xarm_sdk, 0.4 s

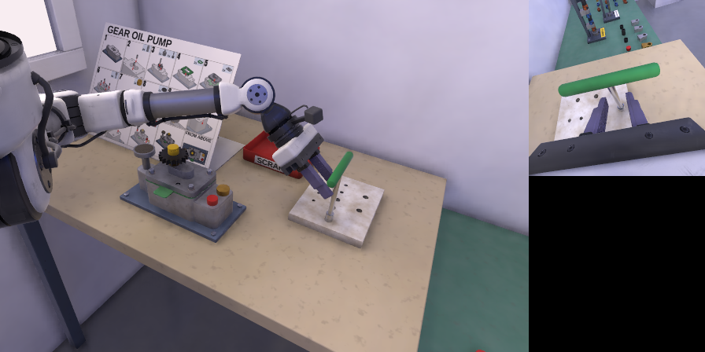R 693 -214 103, 0 -77 -64, -100 0 0, 32. Base. Camera 124 -336 517, 74 34 -58, 46 -88 7
arm.set_servo_cartesian([693.3, -214.1, 102.7, -179.8, -50.1, -90.0])
arm.set_gripper_position(249)
base.move(0.0, 0.0, 0.0)

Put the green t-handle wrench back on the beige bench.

arm.set_servo_cartesian([694.3, -217.6, 99.6, -179.4, -50.1, -90.3])
arm.set_gripper_position(156)
